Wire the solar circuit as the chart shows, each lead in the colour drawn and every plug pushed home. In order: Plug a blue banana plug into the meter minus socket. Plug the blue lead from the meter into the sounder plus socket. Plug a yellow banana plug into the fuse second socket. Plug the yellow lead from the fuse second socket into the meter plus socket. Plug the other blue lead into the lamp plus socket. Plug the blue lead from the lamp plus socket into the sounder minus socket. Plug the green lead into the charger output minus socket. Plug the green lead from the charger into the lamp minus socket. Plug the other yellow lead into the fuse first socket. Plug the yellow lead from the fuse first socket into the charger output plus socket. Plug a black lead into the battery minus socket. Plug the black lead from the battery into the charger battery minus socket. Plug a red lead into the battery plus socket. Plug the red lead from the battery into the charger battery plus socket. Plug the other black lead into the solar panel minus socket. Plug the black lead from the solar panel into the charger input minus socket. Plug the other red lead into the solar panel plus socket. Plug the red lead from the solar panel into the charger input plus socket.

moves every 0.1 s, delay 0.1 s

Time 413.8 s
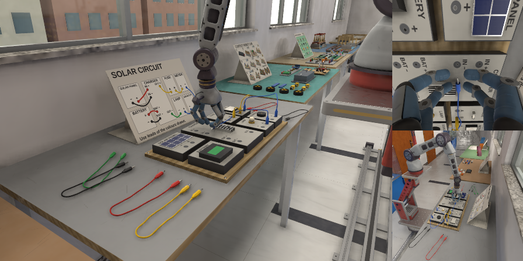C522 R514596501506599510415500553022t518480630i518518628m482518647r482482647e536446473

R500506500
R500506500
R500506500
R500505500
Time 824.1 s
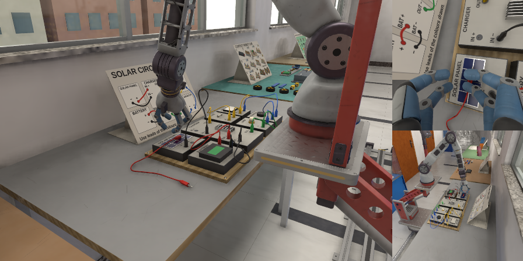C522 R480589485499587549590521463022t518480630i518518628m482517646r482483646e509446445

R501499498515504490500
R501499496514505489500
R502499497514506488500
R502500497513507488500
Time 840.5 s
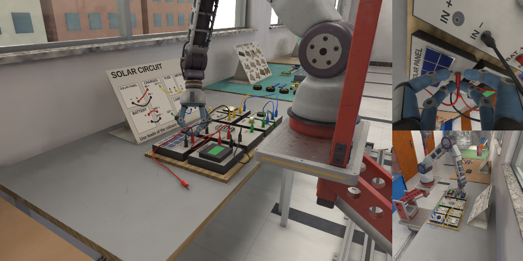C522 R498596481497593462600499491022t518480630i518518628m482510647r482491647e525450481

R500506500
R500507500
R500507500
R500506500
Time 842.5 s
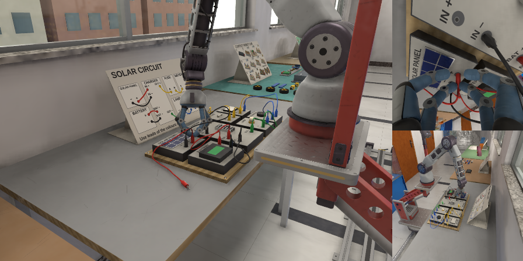C522 R498596481497593463600499491022t518480630i518518628m482509647r482492646e525450481

Rm500485493r500511495
Rr500513494
Rm500505499r500493499
Rm500507499
Rm500507499r500493499
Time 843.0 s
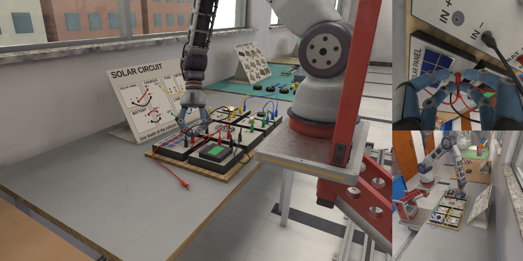C522 R498596481497593463600499491022t518480630i518518628m482512646r482488645e525450481

Rm500509500r500492501
Rm500505501r500496501
Rm500502501
Rr500500501
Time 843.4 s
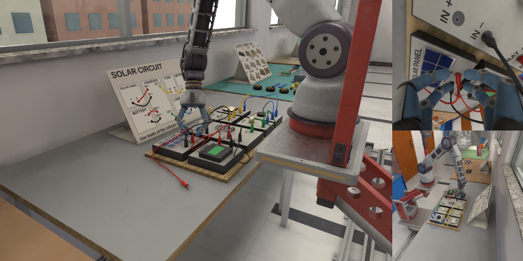C522 R498596481497593463600499491022t518480630i518518628m482518647r482482647e525450481

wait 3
R500496503
R499490505
R497484509500502500500
R495481510500504500500
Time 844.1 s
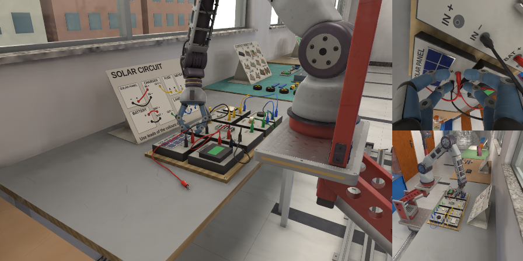C522 R497592483497593463600500490022t518480630i518518628m482518647r482482647e527448480

R488478511501509500500
R480477509501514499500
R477480503500518497500
R480486497499519496500
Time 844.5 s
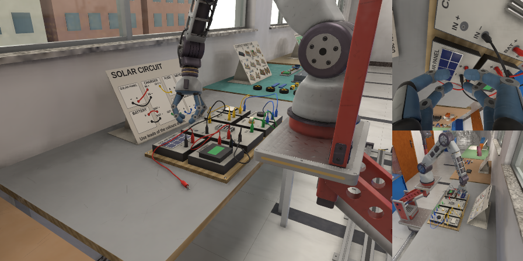C522 R491584486492593465596498473022t518480630i518518628m482518647r482482647e530443477

R484491492497519495500
R488495489495518493500
R491497487494517492500
R493498485494516491500
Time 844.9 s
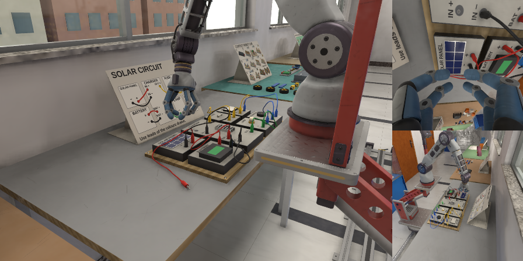C522 R485581482491592462586487450022t518480631i518518628m482518647r482482647e528442474

R494498485494516490500
R493499484495516490500
R493498484495516489500
R494497484495516489500
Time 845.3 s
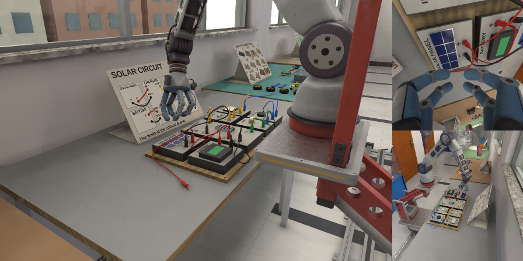C522 R483580475495590457569472434022t518480630i518518628m482518647r482482647e525443472

R494498484494515489500
R495499483495515489500
R494500483495515488500
R494499483496515487500
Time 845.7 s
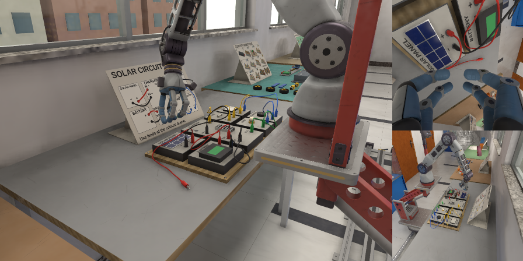C522 R481579468500587451548457423022t518480630i518518628m482518647r482482647e522445470

R494500484496515487500
R496501483496514487500
R498503483495513486500
R500505483495513485500
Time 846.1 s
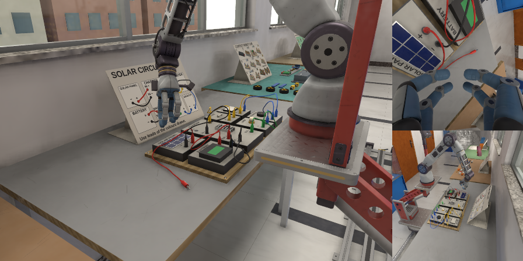C522 R479580462506584446522446419022t518480631i518518628m482518647r482482647e518447468

R502506483496513485500
R504506482496512485500
R504506482496511485500
R503507482496511484500
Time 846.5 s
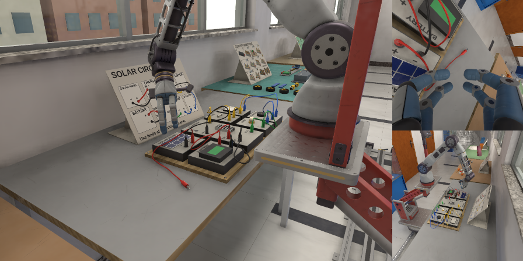C522 R481582454514579440496440420022t518480631i518518628m482518647r482482647e514451467

R503507481497511483500
R502507482497511483500
R502507481498510483500
R502508482498509483500
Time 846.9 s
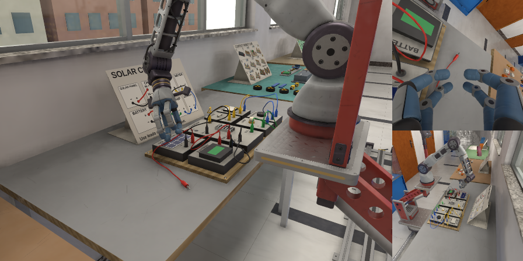C522 R482585447522572435470441425022t518480631i518518628m482518647r482482647e508456466

R502508481499509483500
R502507482499509483500
R503507482500509482500
R503508483500508482500
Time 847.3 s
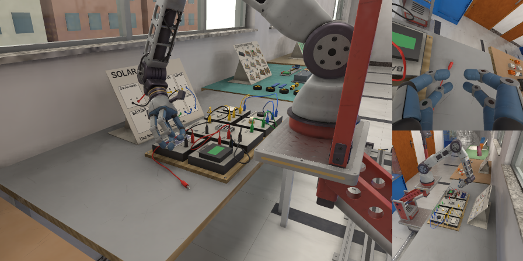C522 R483587439531565431447451430022t518480631i518518628m482518647r482482647e503462464

R505508483500507481500
R506508484501507481500
R508509485501506481500
R508510486502506482500
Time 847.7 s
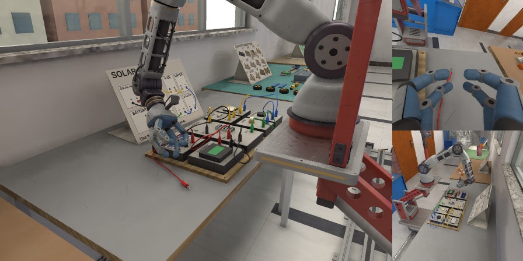C522 R486590432541557428430469436022t518480631i518518628m482518647r482482647e497469462

R509511488502505481500
R511511489502504481500
R510514492502504483500
R508515493502503487500
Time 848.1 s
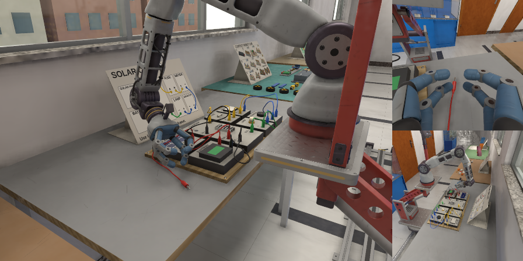C522 R490595428549548427421490440022t518480630i518518628m482518647r482482647e492477461

R506515495502502490500
R505513496501501493500
hold
R500503499500500499500
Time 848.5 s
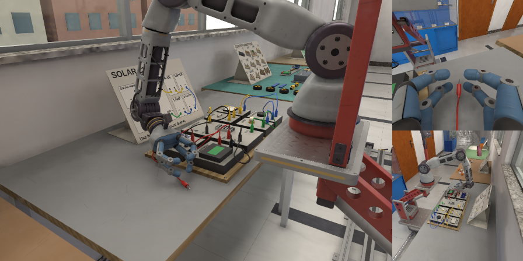C522 R493600426553543427419500441022t518480631i518518628m482518647r482482647e490484461

hold
hold
hold
R500501500
R501503500
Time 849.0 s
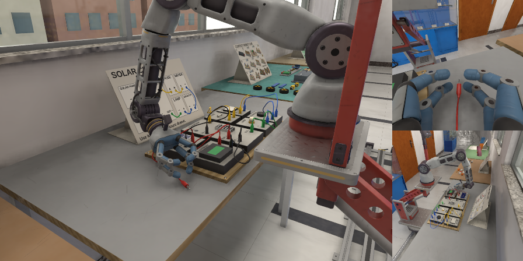C522 R492600426553543427419500441022t518480631i518518628m482518647r482482647e489484461

R501505500500501500500
R500506500
R500506500
R500506499
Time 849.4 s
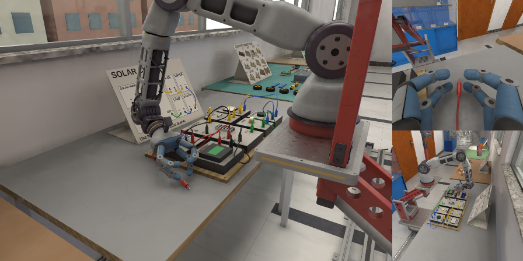C522 R492602426552543427418500442022t518480631i518518628m482518647r482482647e489486461

R501506499
R501506499499501500500
R500506499
R500506500
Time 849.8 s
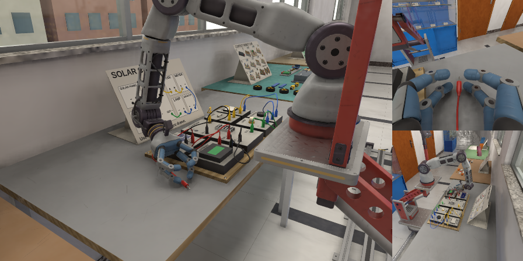C522 R493605426552543426418499443022t518480631i518518628m482518647r482482647e488488462

R500505500
R501504500
R500503500
R500502500
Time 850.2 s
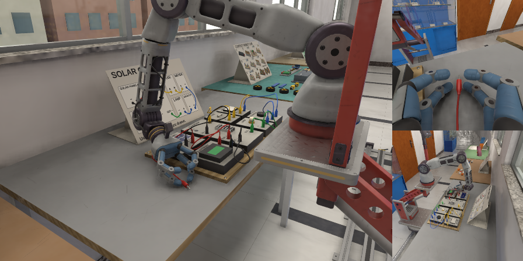C522 R493606426552543426418499443022t518480631i518518628m482518647r482482647e488490462

R499502500
hold
R500502500
hold
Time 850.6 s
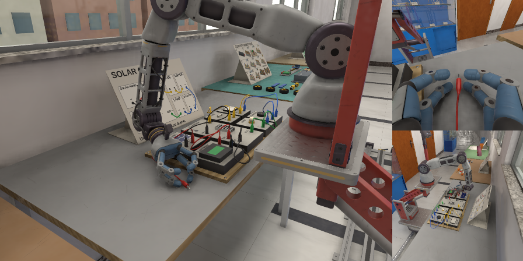C522 R493607426552543426418499443022t518480631i518518628m482518647r482482647e488490462

R500502500
hold
R500500500r500499500
hold
Rr500499501
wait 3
